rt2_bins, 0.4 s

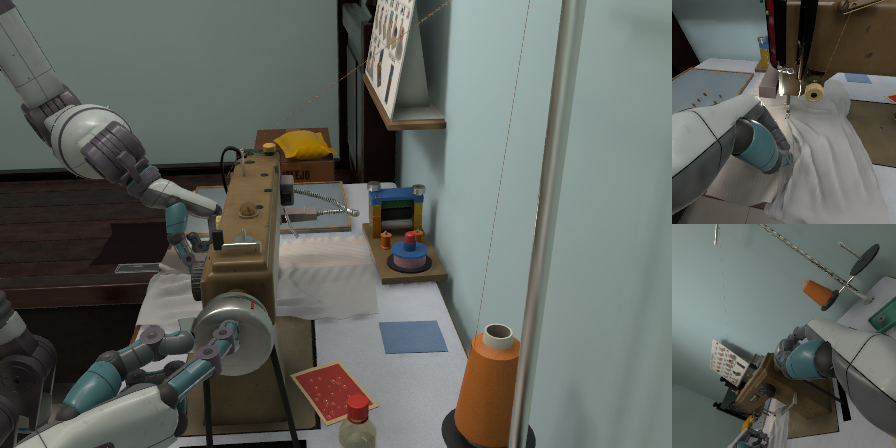R 552 -466 185, -1 100 6, 100 1 -2, 0, tips 44 96 117, 34 132 151, 7 50 81. L 479 2 19, 17 -46 -87, -87 -49 9, 0, tips 23 -45 153, 25 -66 153, 9 -54 91. Base. Camera 750 -984 547, -3 91 -41, 100 2 -2

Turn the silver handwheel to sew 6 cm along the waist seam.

0 105 126 85 128 128 128 254 128 128 128 132 137 126 128 128 128 128 128 128 128 128 128 255 128 128 128 128 128 128 128 128 128 128 128 128
